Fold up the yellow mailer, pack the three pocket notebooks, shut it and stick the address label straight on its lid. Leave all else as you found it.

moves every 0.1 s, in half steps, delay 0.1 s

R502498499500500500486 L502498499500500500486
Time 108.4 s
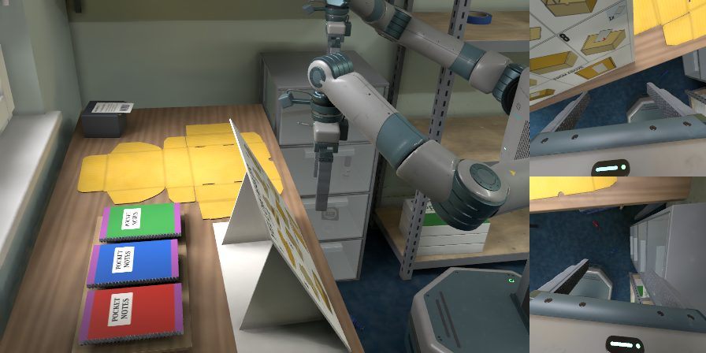C530 R549636630500600500506500600128e606606682 L529653492499600500506500600128e587621441

R500502494500510500500e498490494 L509498508500498500500
R495506483500528500472e502472491 L518500520500492500486e504486501
R491510469500550500500e506452484 L534500536500486500500e507470496
R488512460500568500485e508434477 L546500549500482500486e512456497
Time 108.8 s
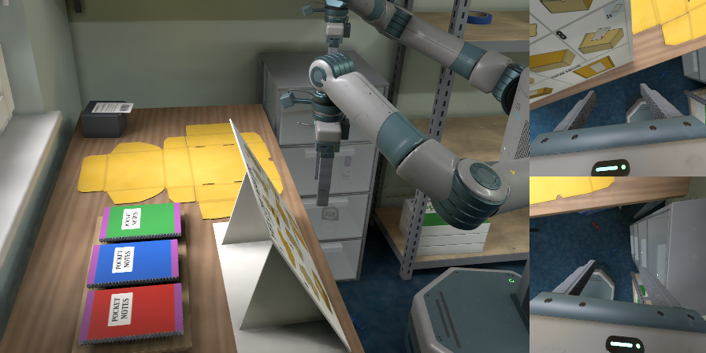C530 R549637629500600500514500599100e606604681 L530653493500600500504500600099e587620441

R484514453500580500500e503438468 L554498557500478500500e512448497
R481516449501586502486e493454462 L556498563500476500486e513442500
R479518450499588502500e484474459 L555500565502476499500e510436505
R478520448499588502486e478486461 L551500568502476499485e508438514
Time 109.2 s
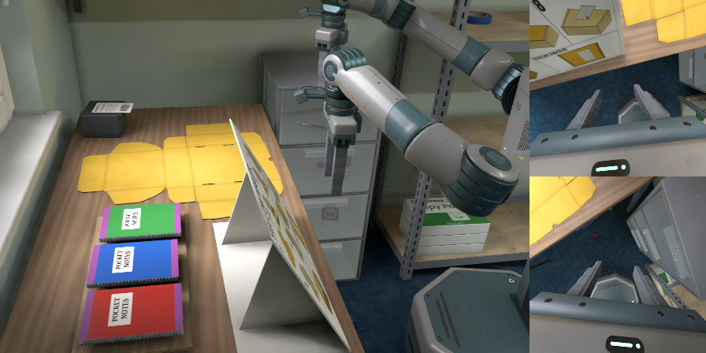C530 R546640621500600501553499585071e606595677 L538653502499600499492501600071e589612440

R479520450498588501500e475492459 L549498569502476499500e500452521
R480520447500588500486e474492455 L546498570502474499486
R480522447500588500500 L544500570502474499500
R480522447501588502485 L540502572502474499486
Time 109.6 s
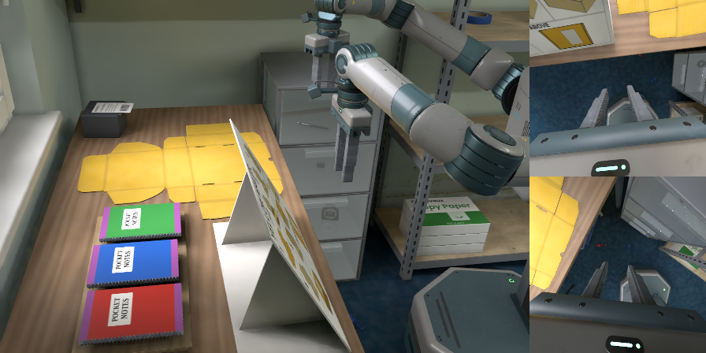C530 R542643613500600500586500551043e603592671 L545653513499600499479500598042e590604442

R481524449501590502500 L537500575500476500500
R483524449501590502486 L535500575500476500485
R483522449498590501500 L533500578500476500500
R483520449498588501486e480492452 L533502578502476499486
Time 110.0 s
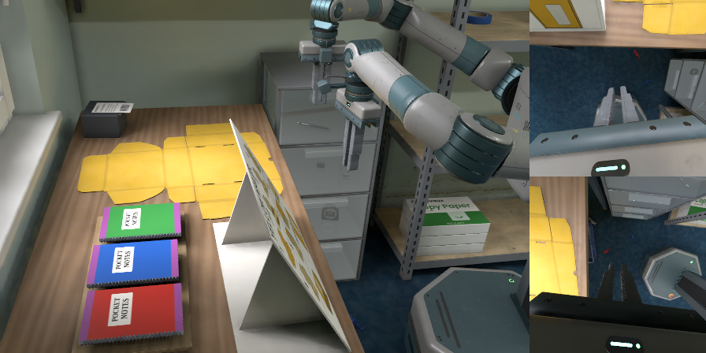C530 R539647605500600501600500504014e600591664 L551654524499600499466500594013e587602448

R482520447498588501500 L533500578502476499500e480482554
R480520447501588502500 L531500578502476499500
R480520447501588502500 L530498579500476500500
R481520449501588502500 L528500579500476500500
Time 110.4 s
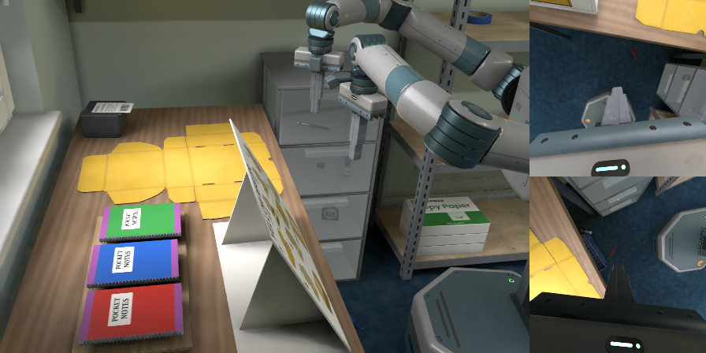C530 R536650597501600500591499458000e597590657 L555654536499600499454500589000e584599456

R482520453501582502500 L523500572500478500500
R486516458501570502500 L521500563500480500500
R492510471500550500500 L517500543
R495504483498530501500
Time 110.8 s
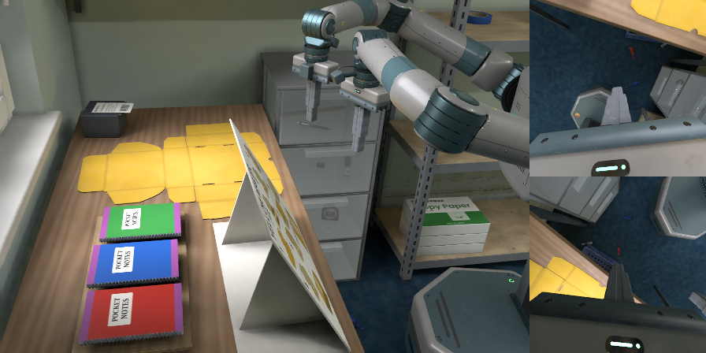C530 R532654590501600501565500424000e594589650 L559654547500600499444501583000e582596465

hold
L503498503
hold
R502498499
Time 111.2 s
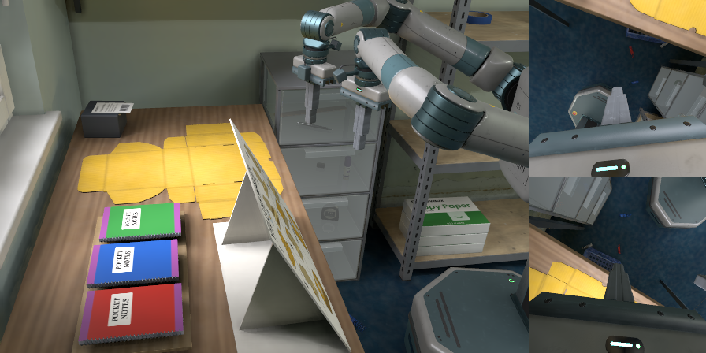C530 R532654588501600500558500418000e593589648 L560654549500600499442501582000e581596468

hold
hold
R504498499
R504496499 L504496499
hold
R504496499
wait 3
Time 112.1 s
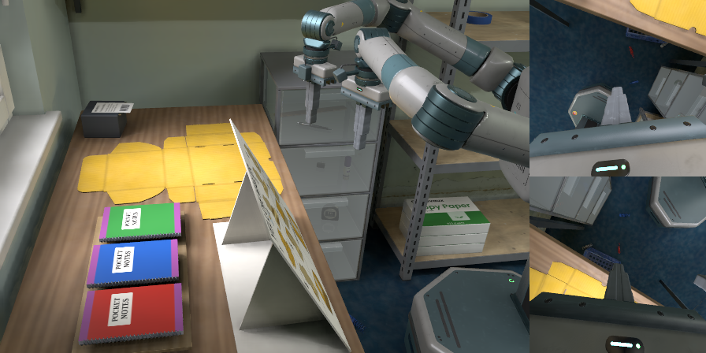C530 R532654588501600500558500418000e593589648 L560654549500600499442501582000e581596468

Re493514498
Re486534502
Re479554506
Re475568507
Re474572505
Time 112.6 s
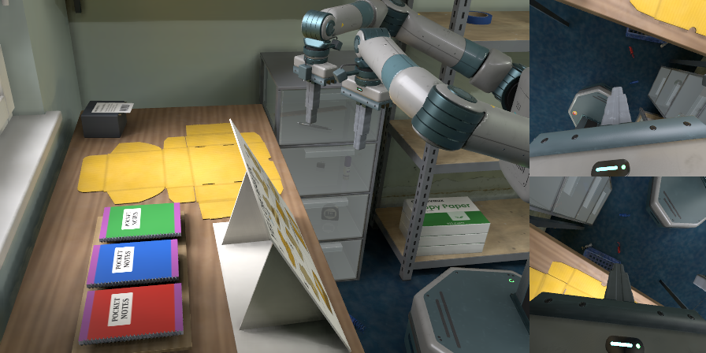C530 R532654588500600500558500418000e591595649 L560654549500600499442501582000e581596468

Re476572503
Re474574495
Re475576493
Re475576486
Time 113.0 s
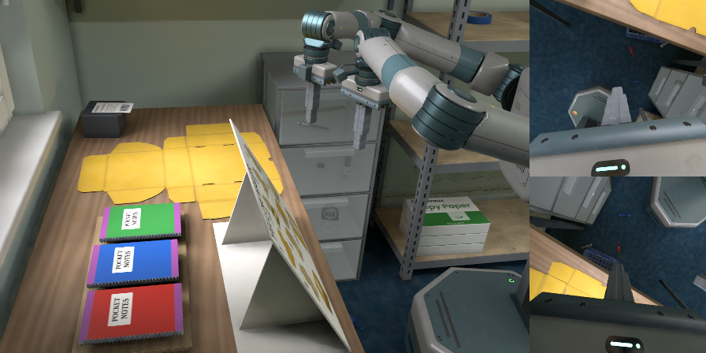C530 R532654588500600500558500418000e589603650 L560654549500600499442501582000e581596468

Re479572485
Re483562484
hold
hold
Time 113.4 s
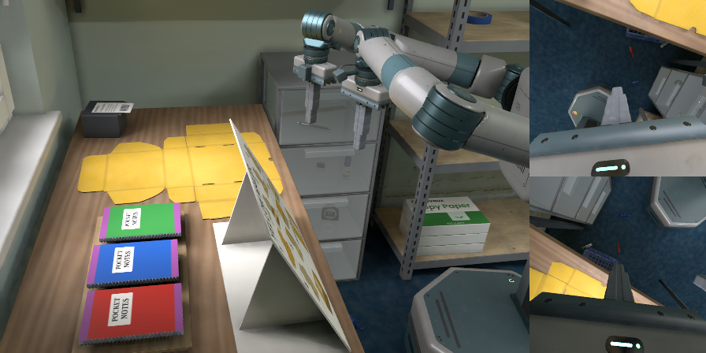C530 R532654588500600500558499418000e585614649 L560654549500600499442501582000e581596468

hold
hold
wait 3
Re497506497 L502500501e498496499
Le498494499
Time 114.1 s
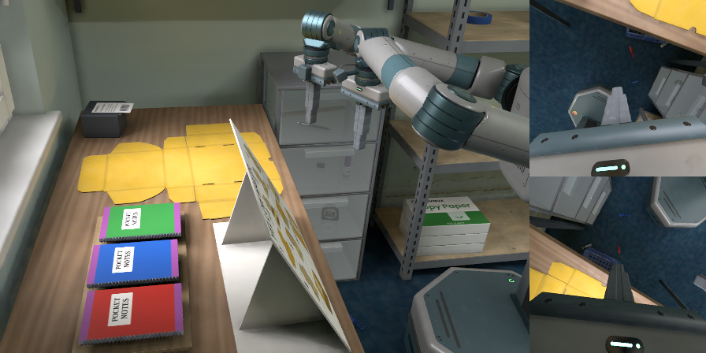C530 R532654588501600500558500418000e585616648 L560654549500600499442501582000e581596468

R502500501e496500499 Le495490497
Re498496501 Le495492497
Re499490502 Le493490498
Re499488502 Le493486498
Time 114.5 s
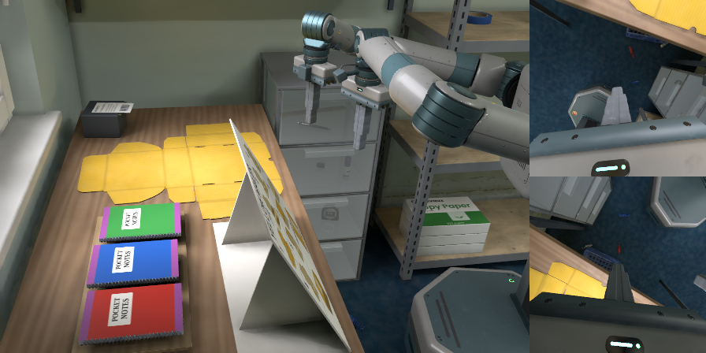C530 R532654588501600500558500418000e584616649 L560654549500600499442500582000e581594468

Re497486503 Le491486498
Re497484505 L502500499e491484497
Re497484505 Le491482497
R502500499e499482504 Le491480497
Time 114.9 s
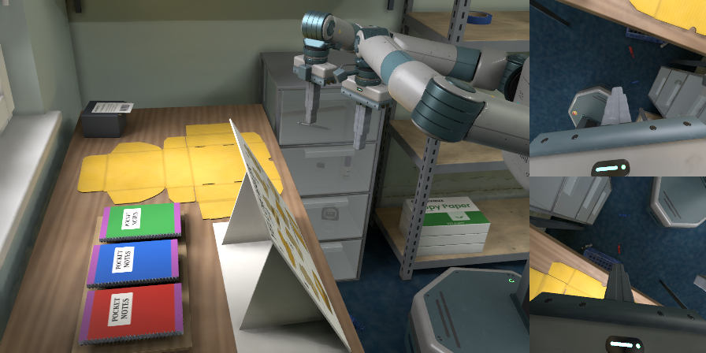C530 R532654588501600500558500418000e584613650 L560654549500600499442501582000e580591467

Re499480504 Le491480497
Re499480504 Le491480497
Re499478504 Le491478497
Re499478504 Le491478498
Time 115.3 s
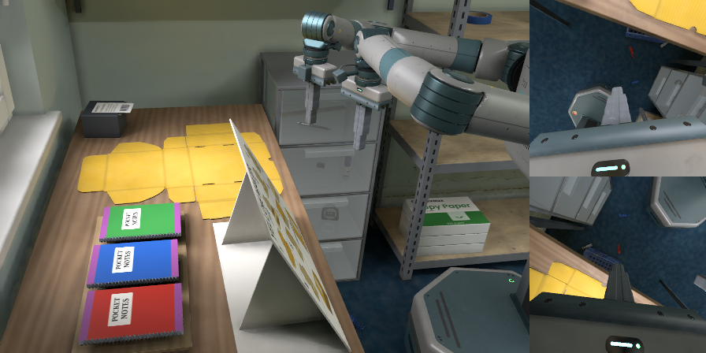C530 R532654588501600500558500418000e584610651 L560654549500600499442501582000e579588467

Re501480502 Le491478498
Re501478502 Le491478498
Re501478502 Le491478498
Re501474502 Le492476500
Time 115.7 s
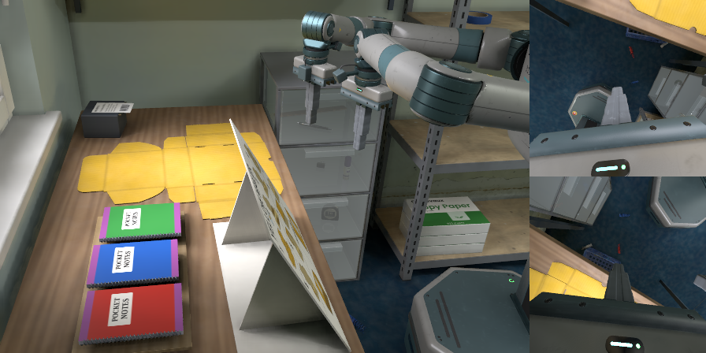C530 R532654588501600500558500418000e585607652 L560654549500600499442501582000e577584467

Re502476501 Le494476500
Re502478499 L502498499e494478500
R502496501e502476499 Le494478500
Re502476499 Le494478502
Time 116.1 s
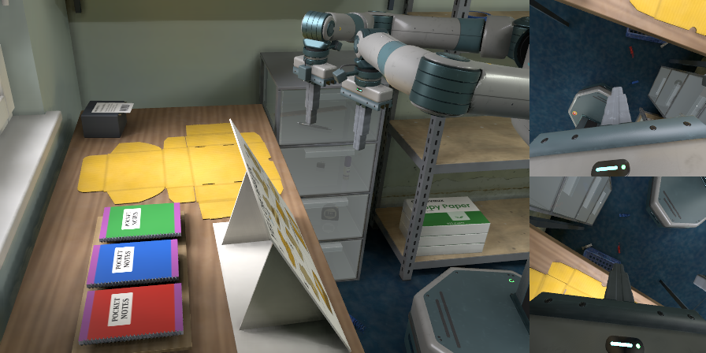C530 R532654588501600500558500418000e585602653 L560654549500600499442501582000e576579467

Re502476499 Le494480502
Re501478498 Le494482502
Re501480498 Le496484501
Re501484496 L502496499e496486501
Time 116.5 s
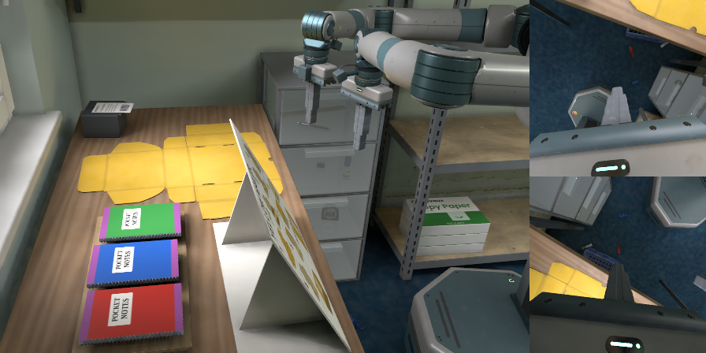C530 R532654588501600500558500418000e586599654 L560654549500600499442501582000e575576467

Re501488496 Le498490501
Re501490496 Le498492501
R502496499
hold
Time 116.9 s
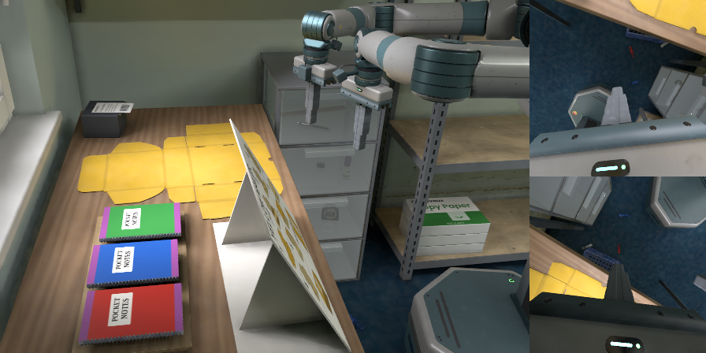C530 R532654588501600500558500418000e586596654 L560654549500600499442501582000e575573467

hold
hold
hold
B503503498
B508508494
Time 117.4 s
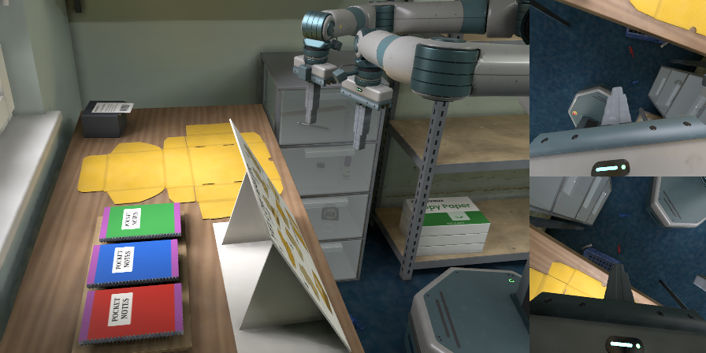C530 R532654588501600500558500418000e586596654 L560654549500600499442501582000e575573467

B515515490
L499500496502498499500 B521521487
L499500496 B527527483
B532531479
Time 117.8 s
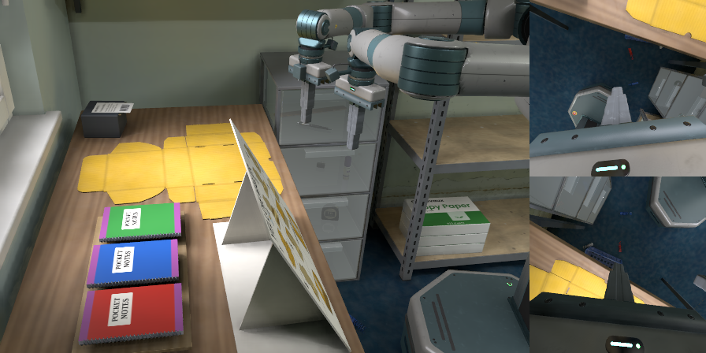C530 R527654588500600500556500417000e583596651 L554654548499600499444501583000e567573465

B537536476
B542540473
B545543471
B548545469
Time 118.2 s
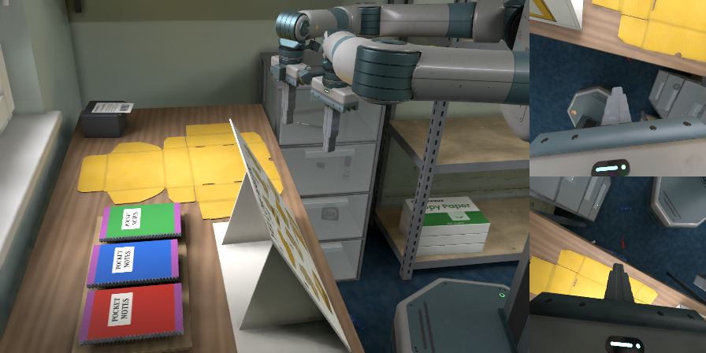C530 R513654586500600500550500413000e573596646 L537654544499600500450500586000e544573460

B550547468
B552549467
B552550466
B552549466
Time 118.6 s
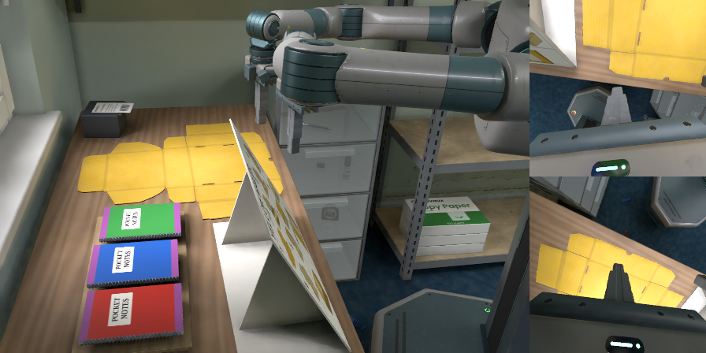C530 R494654585500600500541500409000e560595639 L514654542500600500458500591000e513573457

B550548467
B549546469
B546544470
B543541472
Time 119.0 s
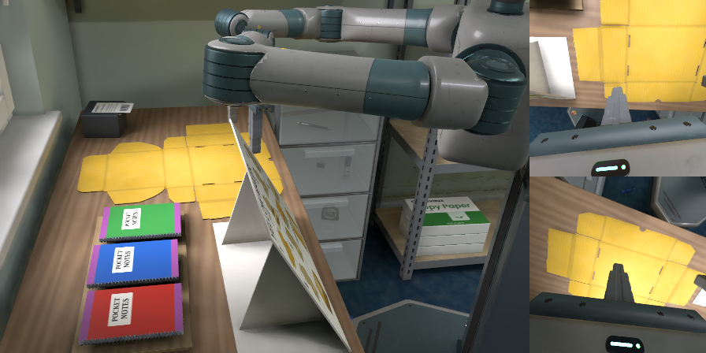C530 R475654586501600500532500405000e545595634 L490654541500600500467500594000e481573457

B538537475
B534533478
B529528482
B523523485
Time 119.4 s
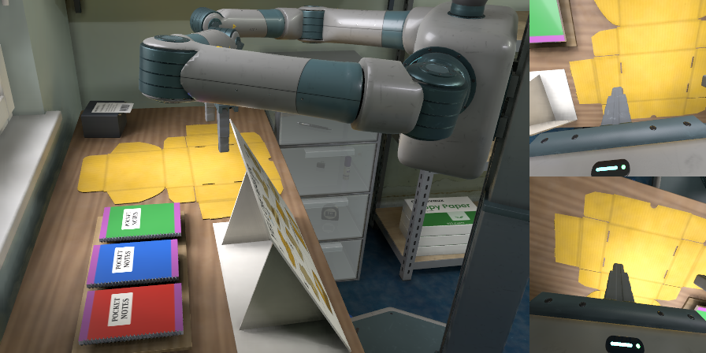C530 R460654588501600500525500403000e534595630 L472654542500600500474500597000e456573459

B517517489
B511511492
hold
hold
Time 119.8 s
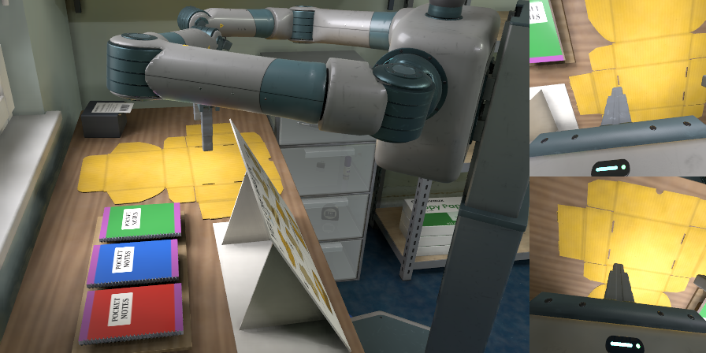C530 R452654590501600500521500402000e528595629 L463654543500600500478500598000e445573461

hold
hold
hold
hold
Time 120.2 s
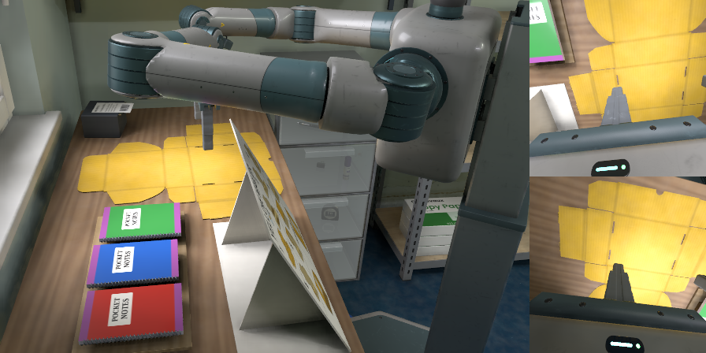C530 R453654590500600500521500402000e528595629 L463654543499600500478500598000e445573461

hold
hold
R504526505 L503526503
R503556510 L501556504500502500500
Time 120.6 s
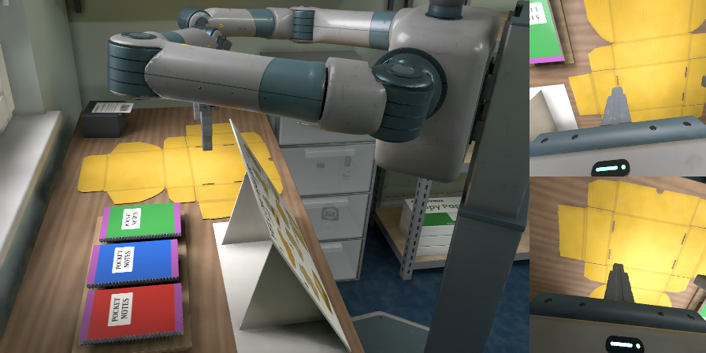C530 R453654590500600500521500402000e528596629 L463654543500600500478500598000e445573461

R503582513500502500500 L502586509
R504592515 L503596513
R506594513 L503598513501502502500
R509592514 L503592513501504502500
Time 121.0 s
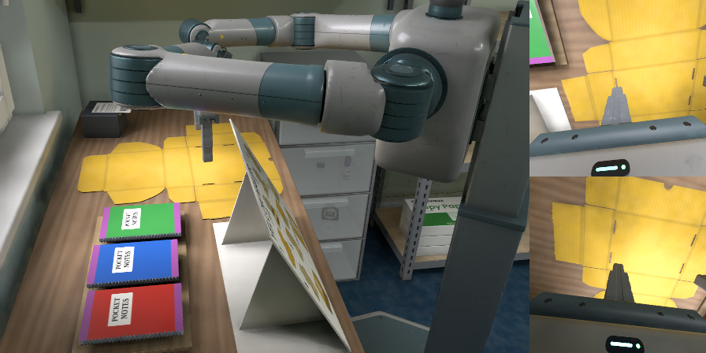C530 R453664592501600500521500402000e529601629 L463665545500600499479501598000e444580463

R506576511 L502576509
R504558505 L501560504
R503542500 L500540503
R502530499 L500528500
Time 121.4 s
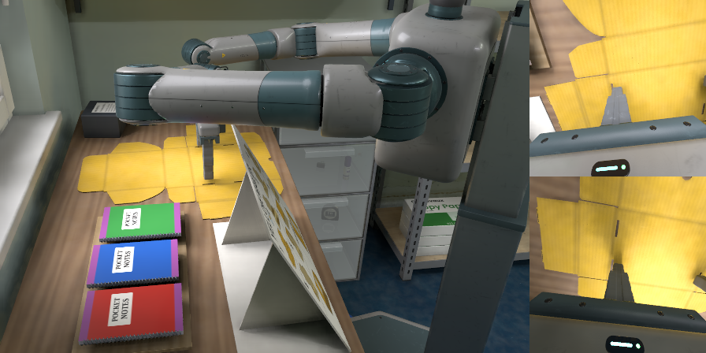C530 R454677594501600500520499402000e531608629 L463678546500600500480500598000e445588466

L500516500
R503512500 L500516503
R506512511500502500500 L502516512
R510512525 L506514526
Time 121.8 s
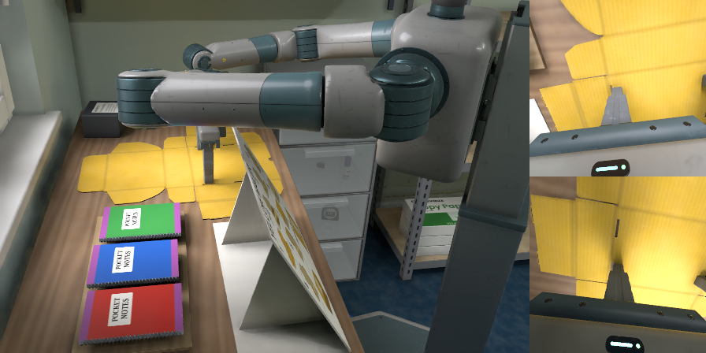C530 R454680594500600500520500402000e531609629 L463680547499600500480500598000e445590466

R514512543 L510514544
R520512559502502499500 L513516557500502500500e512506555
R522512568 L518516566e515512563
R523512569502502499500 L521516566e518514566
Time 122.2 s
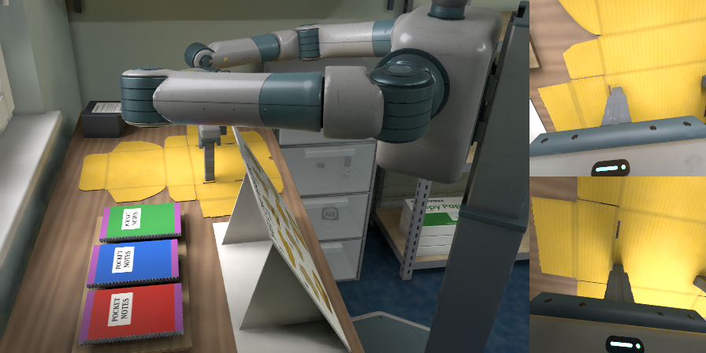C530 R455680597500600500520500402000e533609631 L464680551499600500480500598000e446590471

R526512569 L522514567502502499500e518518560
R525514568500504500500 L522514567e520514562
R525514568 L522514565
R525514568 L521514563501502502500
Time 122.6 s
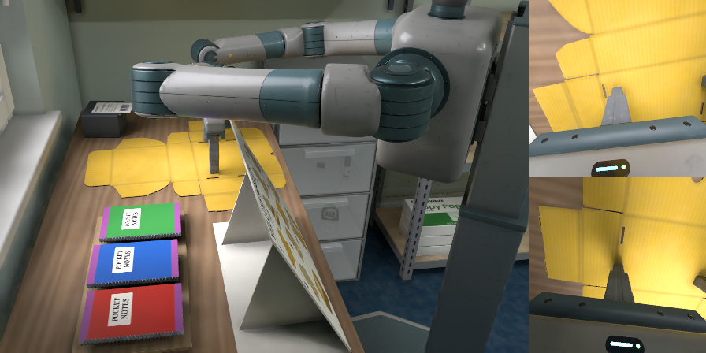C530 R458680607500600500519500402000e538608635 L466680560499600499482501598000e449591481

R522514562 L519514557
R519512552502502499500 L517514548503502500500
R514512535 L512514534502502499500
R509510524
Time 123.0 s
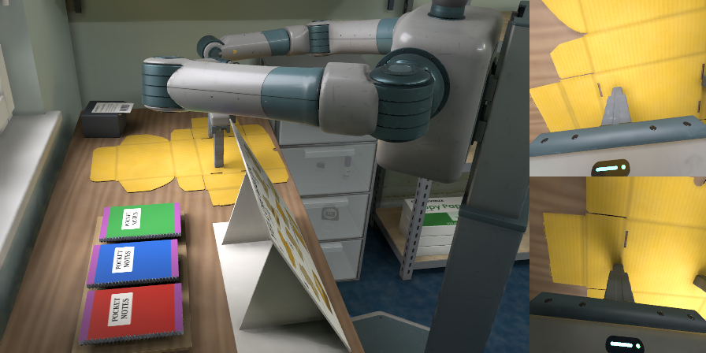C530 R460680615500600499517500402000e543608639 L468680568499600499483501598000e452591489

R507500515 L506502511
R502486509502500499525 L501490504
R485472507 L475478492
R464462504497500500540 L442470480
